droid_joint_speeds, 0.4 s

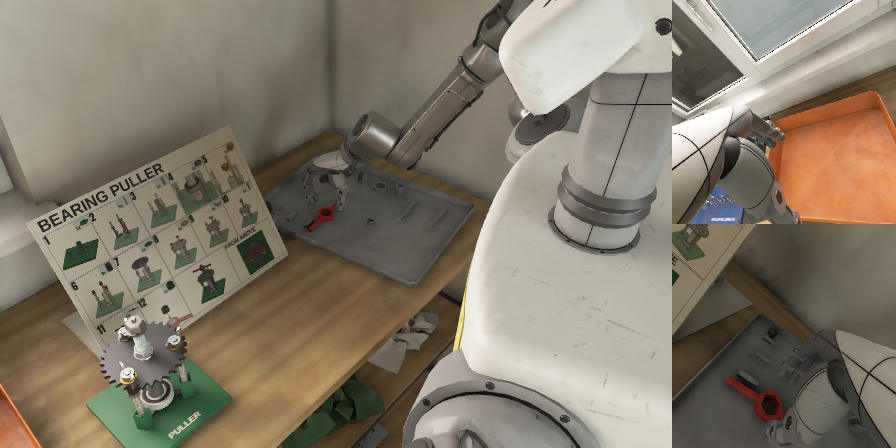R joints 54 87 -107 95 0 -15 113, 558 -555 47, 0 0 -100, 99 -14 0, 51, tips 13 17 134, 25 85 136, 7 85 135, -11 44 72. L joints 34 62 -12 127 53 -99 51, 596 374 342, 0 0 -100, -99 -11 0, 104, tips 9 10 133, 25 -112 135, 6 -113 135, -11 -113 131. Torso joints 785. Base. Camera 88 408 854, 33 -70 -63, -91 -42 0

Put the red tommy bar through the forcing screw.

[-0.24, -0.11, 0.20, -0.14, -0.14, 0.02, 0.07, 0.50, 0.000, 0.000, 0.000, 0.000, 0.000, 0.000, 0.000, 0.000, 0.000, 0.000, 0.000, 0.000, 0.00, 0.00, 0.00, 0.00, 0.00, 0.00, 0.00, 0.00, 0.000, 0.000, 0.000, 0.000, 0.000, 0.000, 0.000, 0.000, 0.000, 0.000, 0.000, 0.000, 0.000, 0.000, 0.000, 0.000]
